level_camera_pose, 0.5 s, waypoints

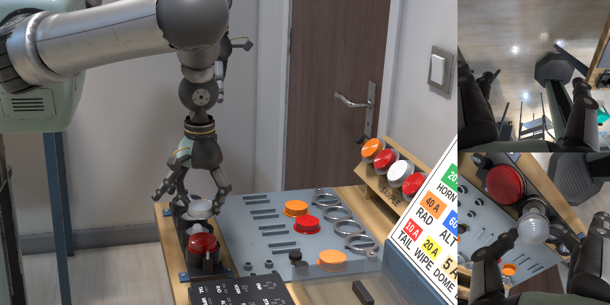R -52 551 1114, 1 100 1, -88 0 47, 47, tips 0 -34 145, 23 94 137, 0 31 147, -23 87 141. L -28 451 1604, 0 100 0, 11 0 -99, 126, tips 0 76 145, 23 -100 131, 0 -74 147, -23 -100 131. Base. Camera 646, 0 37 93, 100 -1 0
R487638529501600501412500547047t500500500i500500500m500500500r500500500 L493613651500600500511500401126t500500500i500500500m500500500r500500500 B500500500

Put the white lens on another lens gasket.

R485643526500600500412500547032t500504499m500494498 Li500497497r500497497
